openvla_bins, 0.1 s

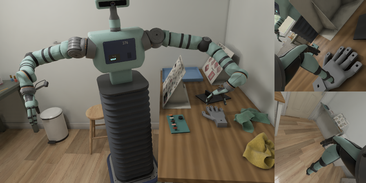R -484 123 904, 8 90 42, 27 39 -88, 81, tips 13 -10 103, 18 89 104, 3 90 105. L 477 71 1134, 7 90 43, 97 4 -25, 81, tips 13 10 103, 18 -89 104, 3 -90 105. Base. Camera 676, -8 -90 -42

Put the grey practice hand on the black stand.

128 128 128 128 128 128 255 128 128 128 128 128 128 128 128 128 131 134 130 128 128 128 255 128 128 128 128 128 128 128 128 128 128 128 128
